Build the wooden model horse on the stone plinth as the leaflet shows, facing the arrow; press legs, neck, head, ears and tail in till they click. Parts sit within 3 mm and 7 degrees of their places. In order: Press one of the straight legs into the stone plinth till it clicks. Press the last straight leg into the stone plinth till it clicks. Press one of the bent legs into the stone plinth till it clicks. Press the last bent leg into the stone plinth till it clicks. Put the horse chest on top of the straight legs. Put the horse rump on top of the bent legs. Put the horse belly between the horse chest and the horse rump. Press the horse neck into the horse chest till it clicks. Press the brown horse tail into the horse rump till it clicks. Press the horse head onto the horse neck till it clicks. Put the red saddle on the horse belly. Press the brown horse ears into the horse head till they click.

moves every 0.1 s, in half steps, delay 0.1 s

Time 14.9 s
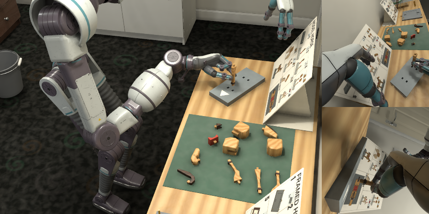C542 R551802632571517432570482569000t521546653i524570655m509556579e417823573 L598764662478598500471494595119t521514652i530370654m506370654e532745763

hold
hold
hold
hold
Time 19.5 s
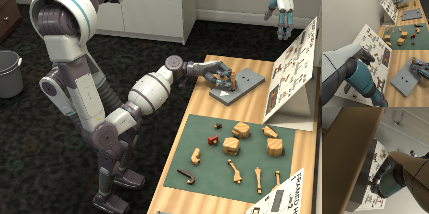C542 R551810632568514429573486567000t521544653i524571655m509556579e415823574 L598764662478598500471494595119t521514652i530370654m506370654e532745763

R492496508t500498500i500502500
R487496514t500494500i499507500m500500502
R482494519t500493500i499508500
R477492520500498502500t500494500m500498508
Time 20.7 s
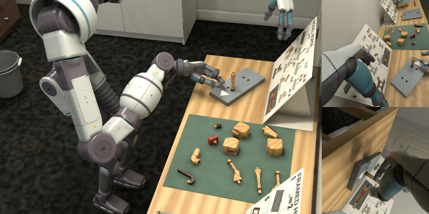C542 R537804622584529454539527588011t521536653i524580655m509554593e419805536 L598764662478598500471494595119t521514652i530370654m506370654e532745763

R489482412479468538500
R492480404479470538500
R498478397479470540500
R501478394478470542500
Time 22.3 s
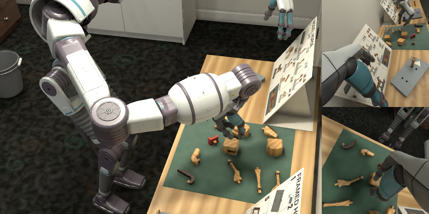C542 R548796528526596487414529543011t521536653i524580655m509554593e450733500 L598764662478598500471493595119t521514652i530370654m506370654e532745763

R550528400491478541500e614432560
R550534411492480537500e616454577
R546546428493484531500e608490587
R543556444493486525500
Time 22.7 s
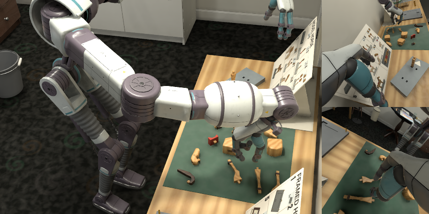C542 R556804512505599487405508530011t521536653i524580655m509554593e474725515 L598764662478598500471493595119t521514652i530370654m506370654e532745763

R537556461492490517500
R532552474494492511500
R519536486
R509516496496498501500
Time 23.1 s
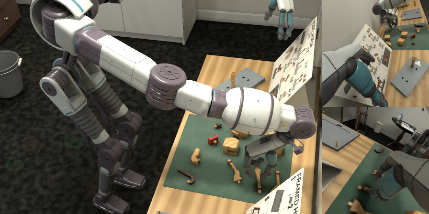C542 R562815506496599485403499524011t521536653i524580655m509554593e489732533 L599764662478598500471493595119t521514652i530370654m506370654e532745763

hold
hold
hold
hold
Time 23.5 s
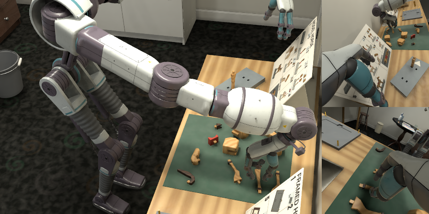C542 R562815505496599484403500524011t521536653i524580655m509554593e489732534 L598764662478598500471494595119t521514652i530370654m506370654e532745763

R500502500
R500506500
R500510500
R502510500498498500500
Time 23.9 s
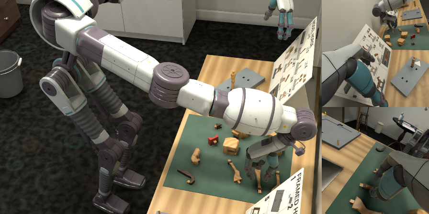C542 R563816506496599484403500524011t521536653i524580655m509554593e489733534 L598764662478598500471494595119t521514652i530370654m506370654e532745763

R502510500
R500512500
R500512500
R500512500
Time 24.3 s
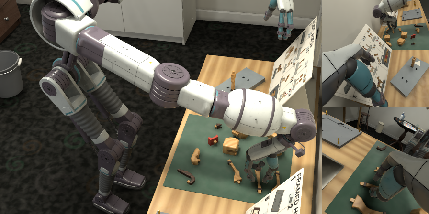C542 R563819505496598483403500524011t521536653i524580655m509554593e490734535 L598764662478598500471494595119t521514652i530370654m506370654e532745763

R502512500500498500500
R502512500
R502510500
R500510500
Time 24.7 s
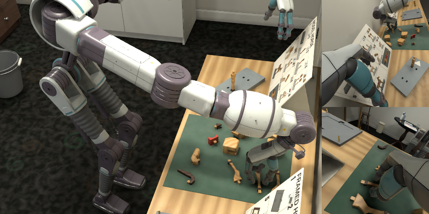C542 R563821505496598483403500523011t521536653i524580655m509554593e491736537 L598764662478598500471494595119t521514652i530370654m506370654e532745763

R500510500
R500500500
Rt500499501i499500500
hold
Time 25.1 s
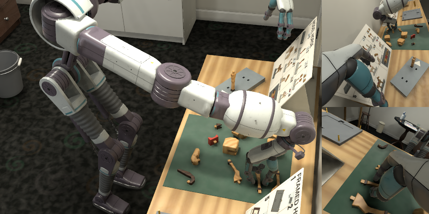C542 R563821506496598483403500523010t521536653i523580655m509554593e491736537 L598764662478598500471494595119t521514652i530370654m506370654e532745763

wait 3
Rt500501500i500499500
Rt500505500i500496500
Ri501495500
Rt500506500i501495500
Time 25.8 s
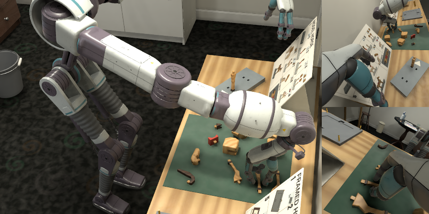C542 R563821506497598483403501523006t521539654i523577655m509554593e491736537 L598764662478598500471494595119t521514652i530370654m506370654e532745763

Rt500506500i501495500
Rt500505500i500495500
Rt500506499i500495500
Rt500506499i501495500
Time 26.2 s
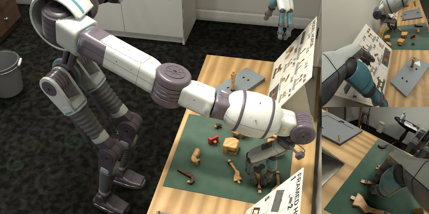C542 R563821506497598483403501523000t522544654i524572655m509554593e491736537 L598764662478598500471494595119t521514652i530370654m506370654e532745763

Rt500502499i500498499
Rt500508497i501492497m500500498
Rt501514495i502486495m500499496
Rt502518494i503483494
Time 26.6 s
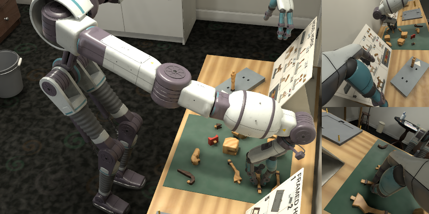C542 R563821506496598483403500523000t521546653i524570655m509554592e491736537 L598764662478598500471494595119t521514652i530370654m506370654e532745763

Rt502515495i503485494m500500496
Rt501509497i501491497m500500496
R500498500t501507498i501494498m500500496
R500492500m500500496
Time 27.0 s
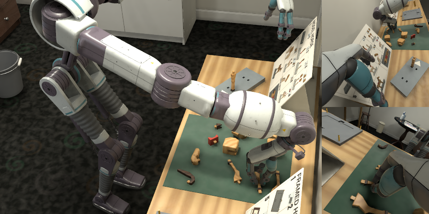C542 R563821506496598483403500523000t521546653i524570655m509554587e491736537 L598764662478598500471494595119t521514652i530370654m506370654e532745763

R500484500i501493498m500500496
R500478500
R497464512499508494500m500500496
R494446529499518485500
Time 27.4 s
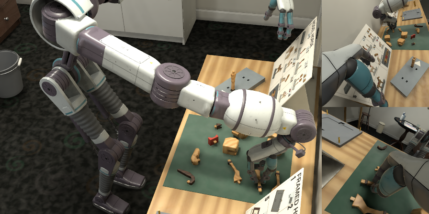C542 R563816507498598482403502525000t521546653i524570655m509554582e488733532 L599764662478598500471494595119t521514652i530370654m506370654e532745763

R489436553496530479500t502508498i502491497m500501498
R485434577495536474500t502510497i502489496m500502498e432466418
R485438599494540472500t502512496i502487495e434472428
R486440612494544472500t502514496i502486495e439480442
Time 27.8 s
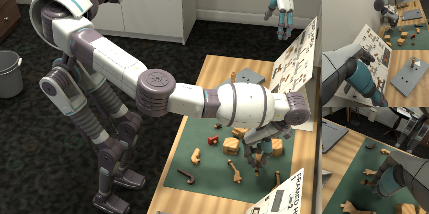C542 R561802521511596476414521546000t522546653i525570655m509556579e474725515 L598763662478598500471494595119t521514652i530370654m506370654e532745763

R484450619494546470500t502516495i502485495e447490454
R484452621495546468500i503484494e455490462
R481456623495544468500e463492472
R479462624497542469500e474496480
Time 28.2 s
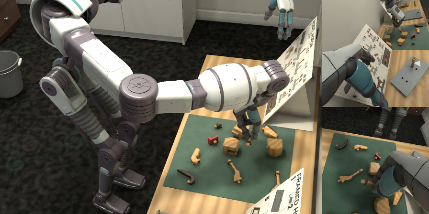C542 R558793543521591465437540566000t521547653i525570655m509556578e465723507 L598764662478598500471494595119t521514652i530370654m506370654e532745763

R481464625497542465500e481496486
R480470629498540463500e491498494
R480472629498538463500e503500503
R480476629498538461500e516502512
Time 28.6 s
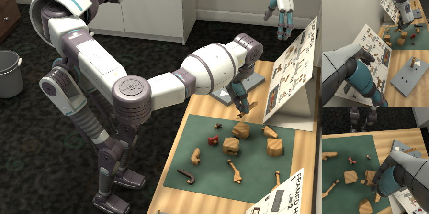C542 R554785569531583453471555578000t521547653i525570655m509556578e463722506 L598764662478598500471494595119t521514652i530370654m506370654e532745763

R478484628501536457500e523510517
R479486626504534456500
R479490622504532454500t503516495
R480496620504530454500
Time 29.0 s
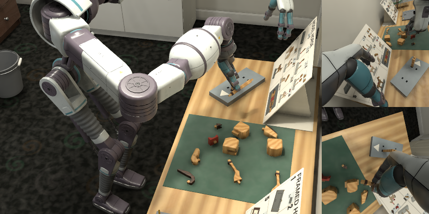C542 R550780598542570442516557580000t521547653i525570655m509556578e470725512 L598764662478598500471494595119t521514652i530370654m506370654e532745763

R479502616504528452500
R480508610505524450500
R482516602507520448500
R482522594508518446500e543568575
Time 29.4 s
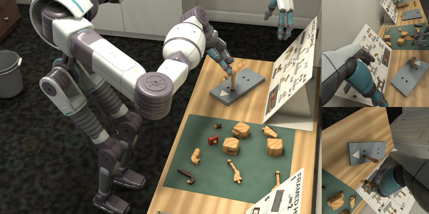C542 R546781620552556435548543576000t521547653i525570655m509556578e481736525 L598764662478598500471494595119t521514652i530370654m506370654e532745763

R484528584508516444500e537570576
R486536575508512444500e525572573
R489548561508508444500e513576562
R494558546510506445500e495584552
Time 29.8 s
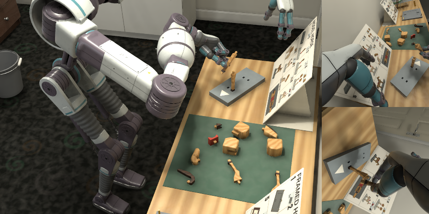C542 R544787636563538433568514572000t521547653i525570655m509556578e487751540 L598764662478598500471494595119t521514652i530370654m506370654e532745763

R500570527509504449500e464608533
R506574510508504453500e437618519
R508576493506502462500t504516494e437596507
R512566484504500474500
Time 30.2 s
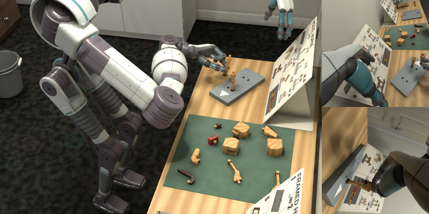C542 R545801638570521432571486569000t522547653i525570655m509556578e477773545 L598764662478598500471494595119t521514652i530370654m506370654e532745763

R509546486501500486500
R506522493
hold
R500502500t503511497i501489496
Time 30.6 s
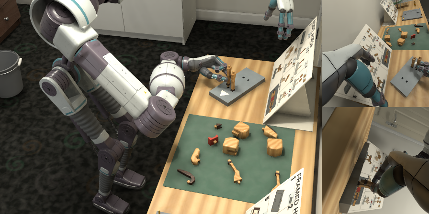C542 R547807636571517432571482568000t522547653i525570655m509556578e474776545 L599764662478598500471494595119t521514652i530370654m506370654e532745763

Rt502507498i501494498
hold
Rt501507498i501493498
hold
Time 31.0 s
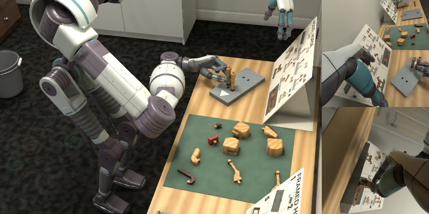C542 R547807636571517432571482568000t522546653i525570655m509556578e474776545 L598764662478598500471494595119t521514652i530370654m506370654e532745763

Rt500507498
hold
hold
hold
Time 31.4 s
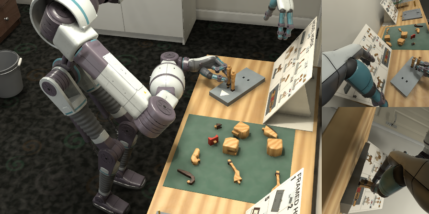C542 R547807636571517432571482568000t521546653i525570655m509556578e474776545 L598764662478598500471494595119t521514652i530370654m506370654e532745763

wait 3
R499502504498500498500
R499504506497502495500
R499508504
R502510502
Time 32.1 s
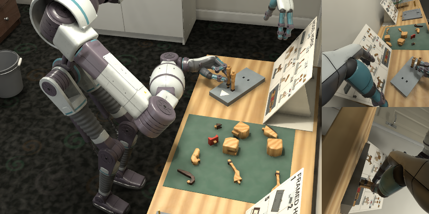C542 R546808637571515431571481568000t521546653i525570655m509556578e474778546 L598764662478598500471494595119t521514652i530370654m506370654e532745763

R502508500
R500506500
R500504500
R500504500
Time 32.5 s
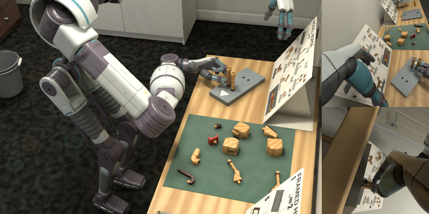C542 R546809637571515431571481568000t521546653i525570655m509556578e474778547 L598764662478598500471494595119t521514652i530370654m506370654e532745763

R500504500
R500506500
R500506500
R500506500
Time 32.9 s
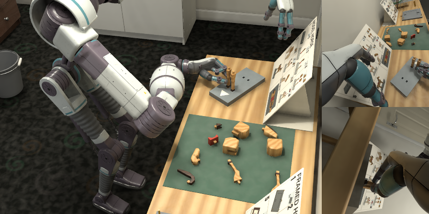C542 R546810637571515431571481568000t521546653i525570655m509556578e474779547 L598764662478598500471494595119t521514652i530370654m506370654e532745763

R500508500
R500508500e504496501
R500506500e504496501
R500504500
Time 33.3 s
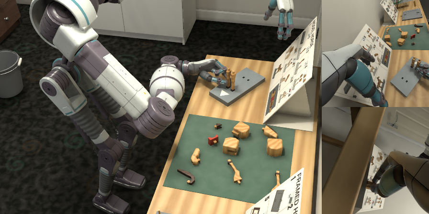C542 R546812637571515431571481568000t521546653i525570655m509556578e474778547 L598764662478598500471494595119t521514652i530370654m506370654e532745763

R500506500
R500506500
R500500500
hold
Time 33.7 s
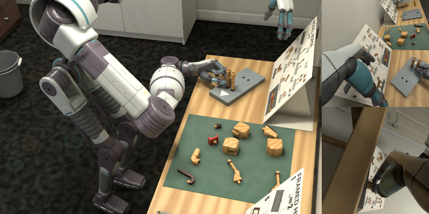C542 R546812637571515431571481568000t520546653i525570655m509556578e474779547 L598764662478598500471494595119t521514652i530370654m506370654e532745763

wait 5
Rt501503499i500497499
R500498500t500499500i500501500
hold
Ri500501500
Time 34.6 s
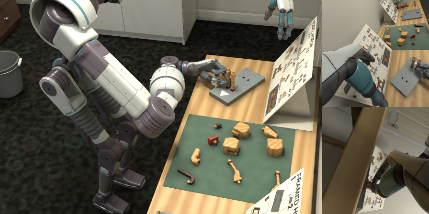C542 R546812637571515431571481568000t520545653i524571655m509556578e474779547 L598764662478598500471494595119t521514652i530370654m506370654e532745763

Rt500499500i500501500
R498498502t500498500i500502500
R492496508t500494500i499505500m500500502
R487496514t501492500i499508500m500499506
R482496519t501493500m500499505e487524512
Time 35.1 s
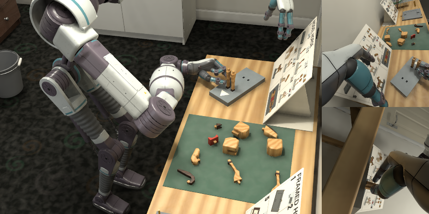C542 R544811639571515431571481568008t521538653i524578655m509555582e474780548 L598764662478598500471494595119t521514652i530370654m506370654e532745763

R475492521502500500500m500499508e471538510
R457482509513502505500m500501505e462536498
R444474486529504508500m500502505e456524476
R453472445540508513500m500500503e444506439
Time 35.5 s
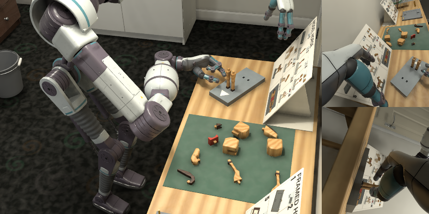C542 R535808639568529433573475563012t521536653i524581655m509556589e466786547 L598764662478598500471494595119t521514652i530370654m506370654e532745763

R472474404546510516500m500500503e429486405
R493478380546510516500e420468388
R509482373544510514500m500500502e416456388
R521484374540510513500e419446394
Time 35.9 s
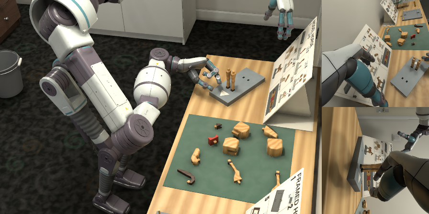C542 R534804614558557442581466548012t521536653i524581655m509555592e450781525 L598764662478598500471494595119t521514652i530370654m506370654e532745763

R529484375538512514500m500499501e422440405
R535488377538512514500e426438416
R541488378538512512500e430436425
R545492379536512514500e436438435
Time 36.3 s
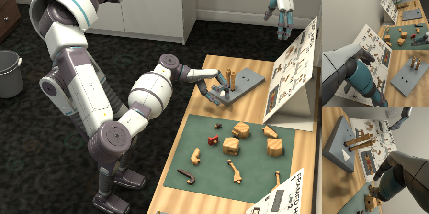C542 R541803589547577456588464531012t521536653i524581655m509555592e434767506 L598764662478598500471494595119t521514652i530370654m506370654e532745763

R547490379534512514500e444438445
R548492382534512514500e451440454
R550496382534514514500e459446462
R555496381534514514500e470450469
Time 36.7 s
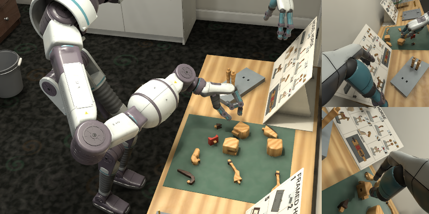C542 R550802567536589471593468515012t521536653i524581655m509555592e424755496 L598763662478598500471494595119t521514652i530370654m506370654e532745763

R554500383534514514500e479458475
R554500383532514511500e489462483
R556504383532516513500e499466487
R557506381532516513500e512470492
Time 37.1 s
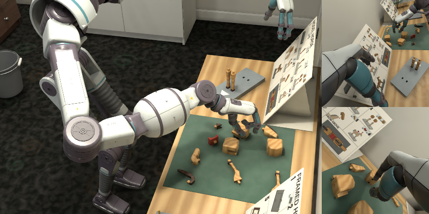C542 R562803543524597490597476498012t521536653i524581655m509555592e422746492 L598763662478598500471494595119t521514652i530370654m506370654e532745763

R556510385532516513500e521474496
R555516387530516513500
R552520391530516513500
R546528402528516512500
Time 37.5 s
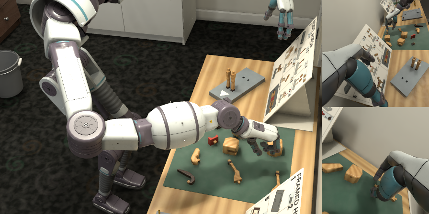C542 R573806520513599511598489482012t521536653i524581655m509555592e428742493 L598764662478598500471494595119t521514652i530370654m506370654e532745763

R538530418525516509500
R527538440521514509500
R517540459515510507500
R508528481507506504500
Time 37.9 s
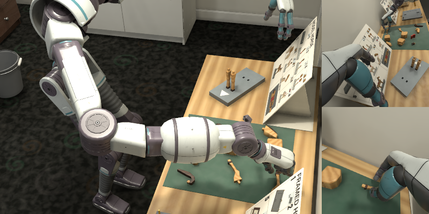C542 R580813506508596526596500472012t521536653i524581655m509555592e436745497 L598764662478598500471494595119t521514652i530370654m506370654e532745763

R501510494
hold
hold
hold
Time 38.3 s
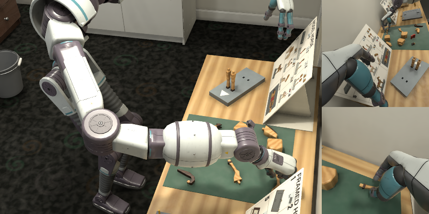C542 R580815506508596527596500471012t521536653i524581655m509555592e437746497 L598764662478598500471494595119t521514652i530370654m506370654e532745763

hold
hold
R500502500
hold
hold
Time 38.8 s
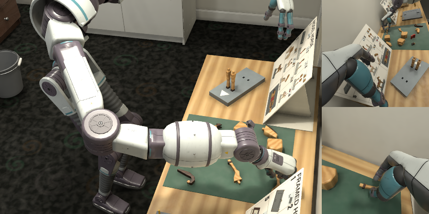C542 R580815506508596527596500471012t521536653i524581655m509555592e437746497 L598764662478598500471494595119t521514652i530370654m506370654e532745763

hold
R500502498
R501504496
R501508496500502500500
R501510496
R500512498
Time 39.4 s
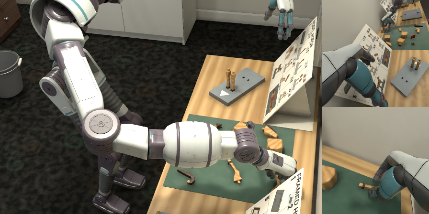C542 R580816505508596527596500470012t521536653i524581655m509555592e437747497 L598764662478598500471494595119t521514652i530370654m506370654e532745763

R500510500e502496500
R500510500
R500508500
R500512502
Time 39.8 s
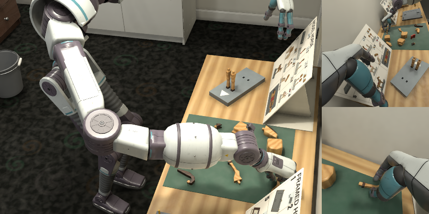C542 R580818505508596526595500470012t521536653i524581655m509555592e437747498 L598764662478598500471494595119t521514652i530370654m506370654e532745763

R500510500
R500510498
R500512500
R500510500
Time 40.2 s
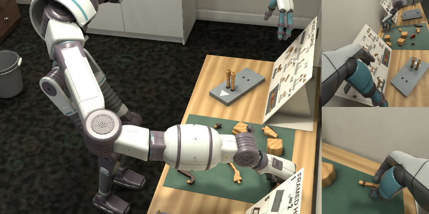C542 R580820505508596527595500470012t521535653i524581655m509555592e438747498 L598764662478598500471494595119t521514652i530370654m506370654e532745763

R500500500
hold
hold
hold
